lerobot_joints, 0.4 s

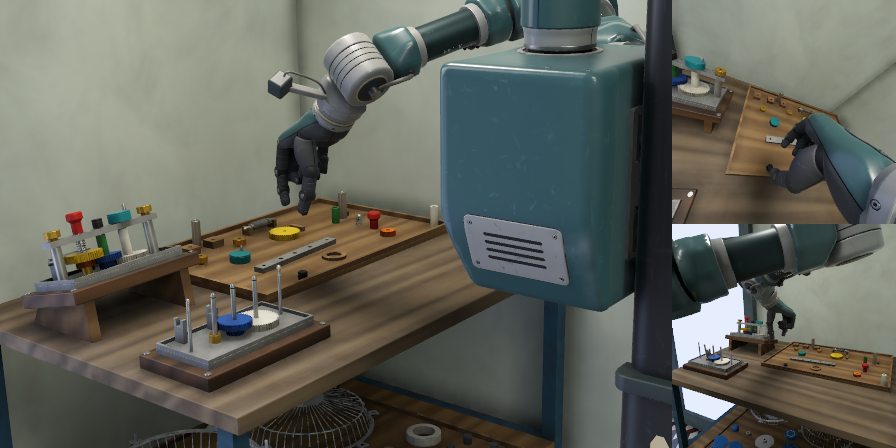R joints 116 52 -119 121 -121 68 -80, 539 -152 131, 7 13 -99, 94 -35 2, 22, tips 15 21 125, 15 72 126, 6 44 74, -10 40 66, -21 39 59. Torso joints 630. Camera -471 956 518, 62 -74 -27, -77 -64 -3
{"j1.pos": 116.1, "j2.pos": 51.9, "j3.pos": -119.2, "j4.pos": 121.2, "j5.pos": -121.2, "j6.pos": 68.4, "j7.pos": -79.6, "grip.pos": 22, "thumb_x.pos": 14.9, "thumb_y.pos": 21.2, "thumb_z.pos": 124.5, "index_x.pos": 15.1, "index_y.pos": 71.9, "index_z.pos": 125.5, "middle_x.pos": 6.5, "middle_y.pos": 43.7, "middle_z.pos": 74.2, "ring_x.pos": -9.5, "ring_y.pos": 40.2, "ring_z.pos": 66.2, "little_x.pos": -21.3, "little_y.pos": 39.3, "little_z.pos": 59.5, "t1.pos": 630.1}

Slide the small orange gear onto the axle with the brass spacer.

{"j1.pos": 116.0, "j2.pos": 56.5, "j3.pos": -121.7, "j4.pos": 115.3, "j5.pos": -122.3, "j6.pos": 72.0, "j7.pos": -76.1, "grip.pos": 22, "thumb_x.pos": 15.0, "thumb_y.pos": 21.1, "thumb_z.pos": 124.5, "index_x.pos": 15.0, "index_y.pos": 71.1, "index_z.pos": 125.5, "middle_x.pos": 6.4, "middle_y.pos": 43.7, "middle_z.pos": 73.9, "ring_x.pos": -9.5, "ring_y.pos": 40.2, "ring_z.pos": 66.2, "little_x.pos": -21.1, "little_y.pos": 39.3, "little_z.pos": 59.5, "t1.pos": 631.8}
